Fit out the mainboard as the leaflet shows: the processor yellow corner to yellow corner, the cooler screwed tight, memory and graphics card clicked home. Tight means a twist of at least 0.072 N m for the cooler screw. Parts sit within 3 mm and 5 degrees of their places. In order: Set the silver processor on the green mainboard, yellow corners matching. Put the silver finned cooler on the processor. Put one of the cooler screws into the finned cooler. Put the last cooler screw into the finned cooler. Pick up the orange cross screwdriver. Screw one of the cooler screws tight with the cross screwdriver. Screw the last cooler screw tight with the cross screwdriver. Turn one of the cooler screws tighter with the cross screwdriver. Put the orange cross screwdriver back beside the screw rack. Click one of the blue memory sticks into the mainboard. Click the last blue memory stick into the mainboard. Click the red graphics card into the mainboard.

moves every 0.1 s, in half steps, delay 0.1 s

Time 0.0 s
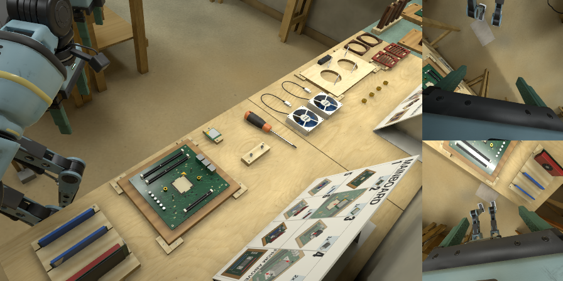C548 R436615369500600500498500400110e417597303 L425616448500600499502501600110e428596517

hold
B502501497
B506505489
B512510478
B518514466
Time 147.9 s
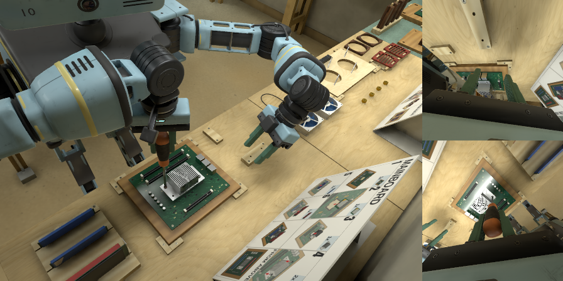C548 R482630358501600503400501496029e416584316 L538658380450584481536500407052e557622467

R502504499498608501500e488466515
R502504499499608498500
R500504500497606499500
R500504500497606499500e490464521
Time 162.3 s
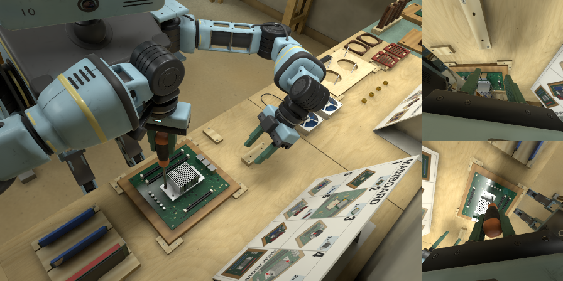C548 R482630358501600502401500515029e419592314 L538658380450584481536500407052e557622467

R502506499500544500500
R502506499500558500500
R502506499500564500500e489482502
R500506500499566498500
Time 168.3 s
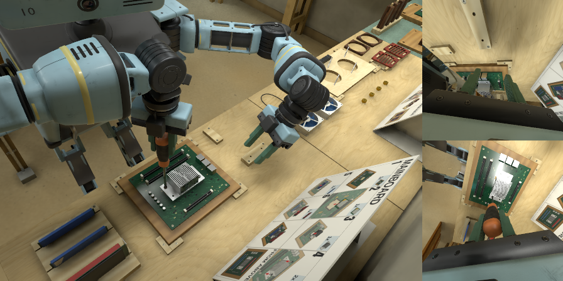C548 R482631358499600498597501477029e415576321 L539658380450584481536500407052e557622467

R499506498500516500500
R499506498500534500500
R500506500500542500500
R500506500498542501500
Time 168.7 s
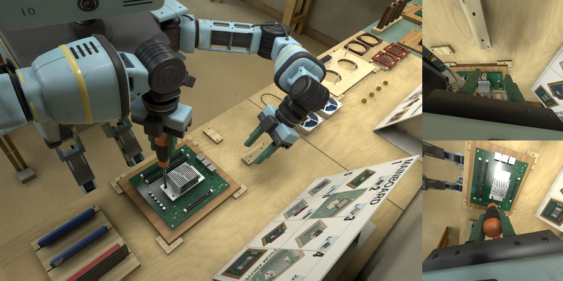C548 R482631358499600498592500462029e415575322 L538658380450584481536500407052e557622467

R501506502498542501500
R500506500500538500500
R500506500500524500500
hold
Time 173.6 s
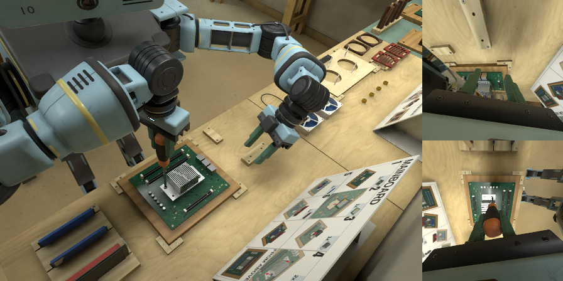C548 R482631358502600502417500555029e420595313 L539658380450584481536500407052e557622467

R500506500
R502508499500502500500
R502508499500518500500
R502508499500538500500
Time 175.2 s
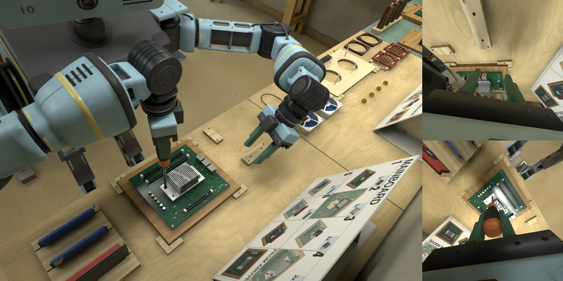C548 R482631358503600501471500596029e418591314 L538658380450584481536500407052e557622467

R502498499
R501492502e499488506
R500488500
R502482499
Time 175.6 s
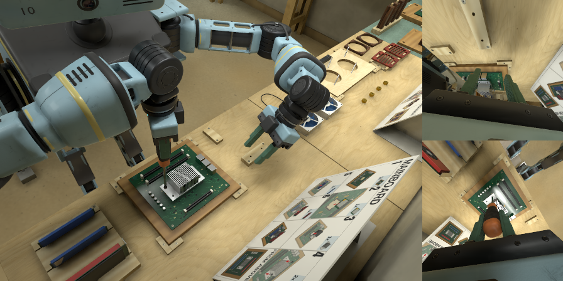C548 R482630357502600501471500596029e418590314 L539658380450584481536501407052e557622467

hold
hold
hold
hold
R498496501
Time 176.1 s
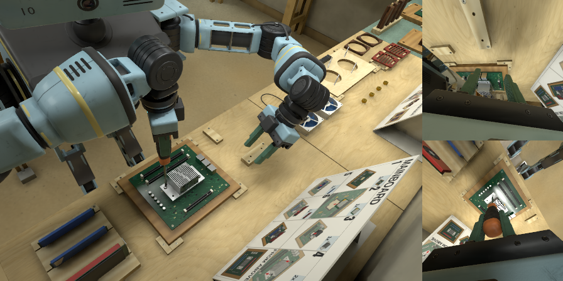C548 R482628357503600500472501596029e418589315 L539658380450584481536500407052e557622467

R498492501500496500500
R500482500500490500500
R500472500500484500500
R498464501500480500500
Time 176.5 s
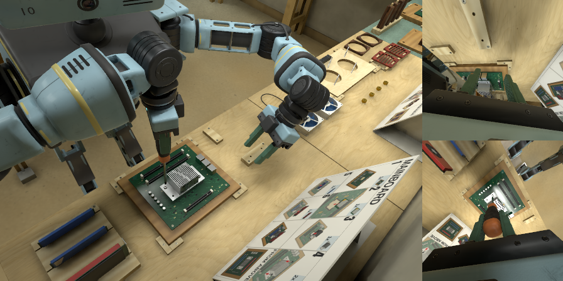C548 R482626357503600501467500594029e418588315 L539658380450584481536500407052e557622467

R500462500500478500500
R507468503500476500500
R516478506500474500500
R524488511498470501500
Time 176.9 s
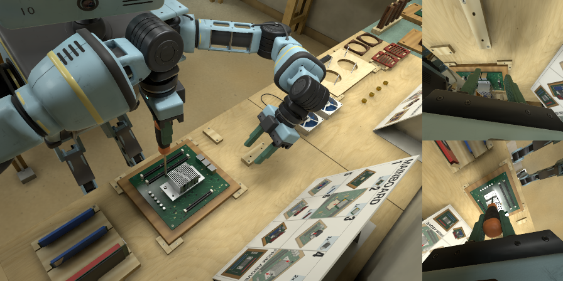C548 R483618358503600501451500587029e419586317 L538658380450584481536500407052e557622467

R530496513500466500500e524490522
R534500516500464500500e519484526
R534498516500466500500
R535498517500466500500
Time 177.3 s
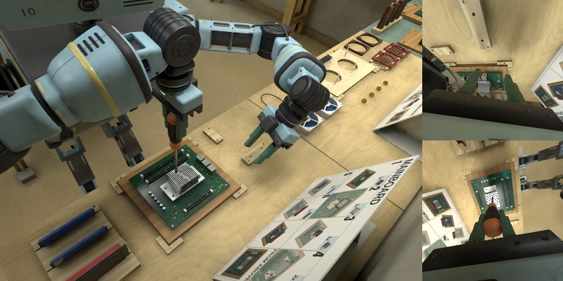C548 R490617361502600501431500572029e424584321 L539658380450584481536501407052e557622467

R535500517500464500500
R535502517500464500500
R535500517499466498500
R534500518499466498500
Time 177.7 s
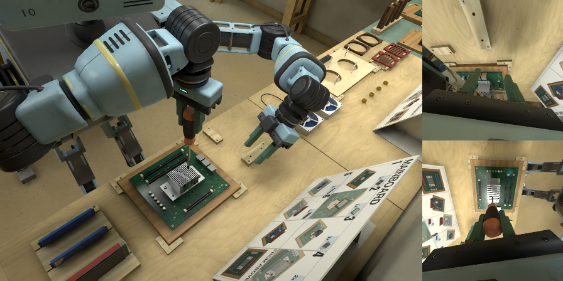C548 R497617364501600502414500552029e431585327 L539658380450584481536500407052e557622467

R533502517500468500500
R524512511500474500500
R512524504502480499500
R504530499502484499500
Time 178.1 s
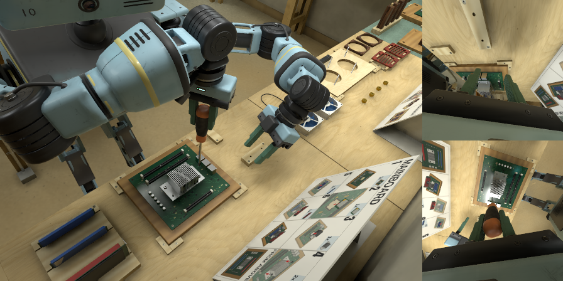C548 R503619367501600502405500532029e437587332 L539658380450584481536500407052e557622467

R501530497500490500500
R499528498500494500500
R502524499
R502522499
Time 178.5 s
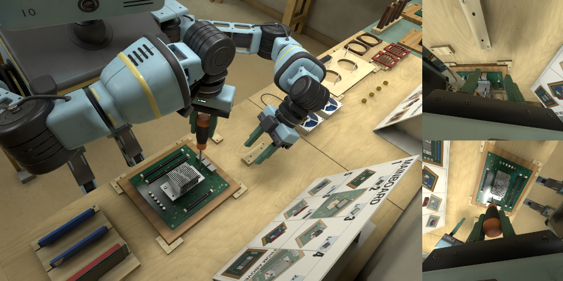C548 R504625367501600503403501525029e438591330 L539658380450584481536500407052e557622467

R497518499
R497512499
R500504500
hold
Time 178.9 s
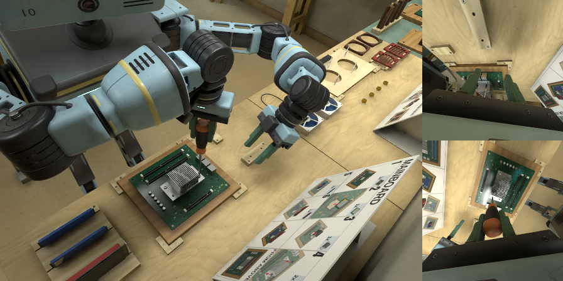C548 R503629367501600503403501525029e438593329 L539658380450584481536500407052e557622467

hold
hold
R501502502
hold
R500504500
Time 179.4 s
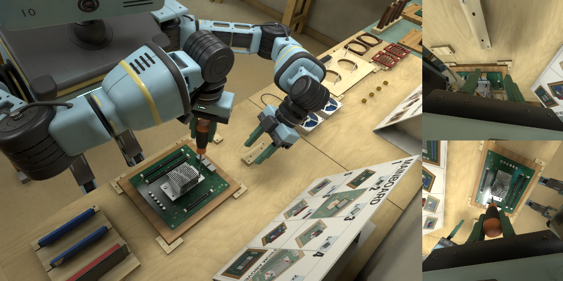C548 R504629367501600503403501525029e438593329 L539658380450584481536500407052e557622467

R499504498
R499506498
R500506500
hold
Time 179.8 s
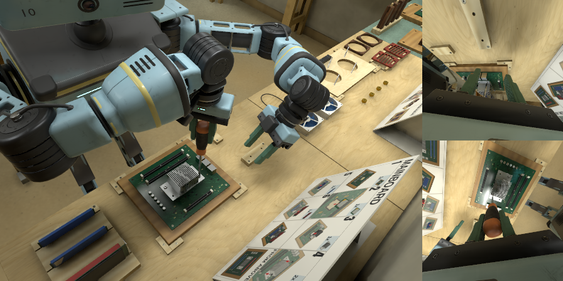C548 R503630367501600503403500525029e438594328 L539658380450584481536500407052e557622467

R500504500
hold
R500502500
hold
hold
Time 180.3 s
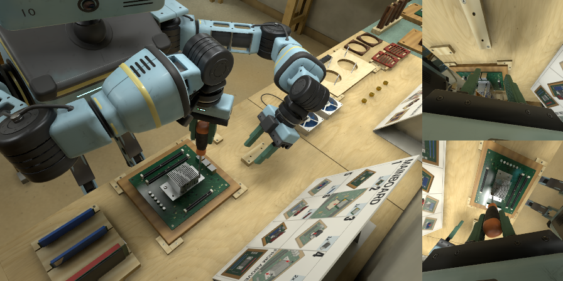C548 R504631367501600503403501525029e438594328 L539658380450584481536500407052e557622467

R500504500
R499506498498504501500
R500506500498524501500e496492501
R500506500498548501500
R500506500500568500500
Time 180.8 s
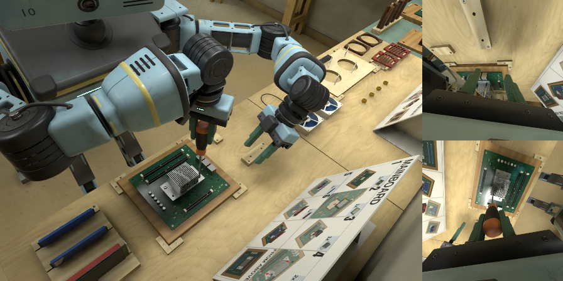C548 R503631367502600502407501537029e438593328 L538658380450584481536500407052e557622467

R501506497500578500500
R502506499500580500500
R502506499498580501500
R500506500498578501500
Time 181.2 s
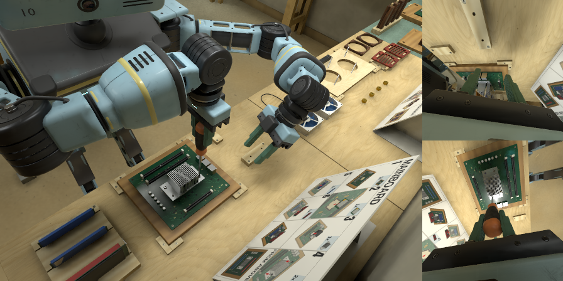C548 R503631367503600502441500580029e436591329 L538658380450584481536500407052e557622467

R500506500498576501500
R500506500500570500500e494482506
R500506500498558501500
R500506500498534501500
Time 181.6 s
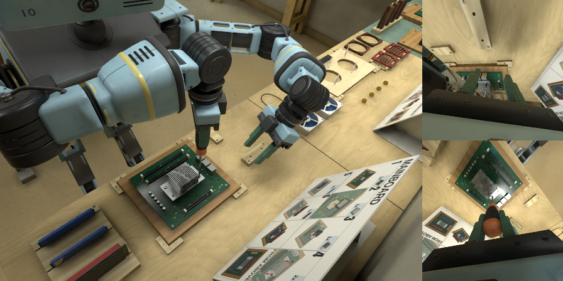C548 R503631367503600500489500599029e435587330 L538658380450584481536500407052e557622467

hold
hold
R500504500500502500500
R500500500
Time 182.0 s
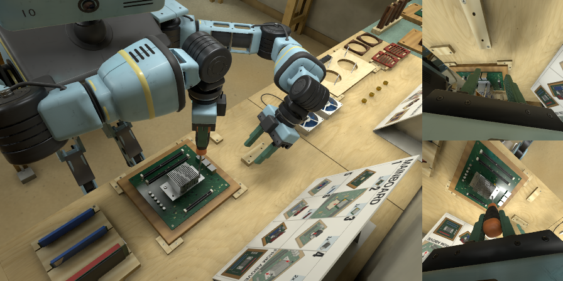C548 R503631367503600500499500600029e435586330 L538658380450584481536500407052e557622467

R500494500
R500490500
R498482501
R498480501
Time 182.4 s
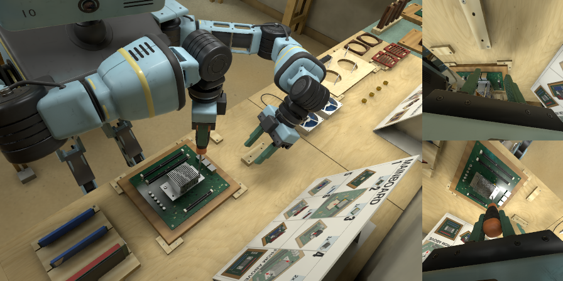C548 R503629367503600500499500600029e435586331 L539658380450584481536500407052e557622467

R500486500
R500494500
R500498500
hold
hold
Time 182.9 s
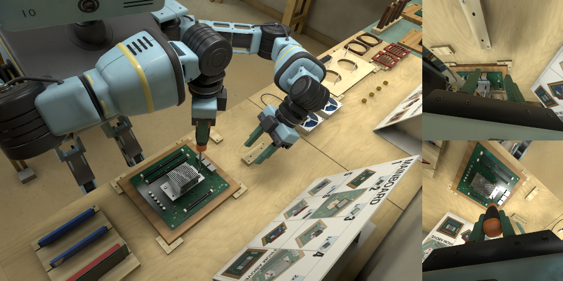C548 R503627367503600500499500600029e435584331 L539658380450584481536500407052e557622467

R502498499500498500500
R502496499500496500500
R503492501500492500500
R504486502500486500500
R505478504500476500500
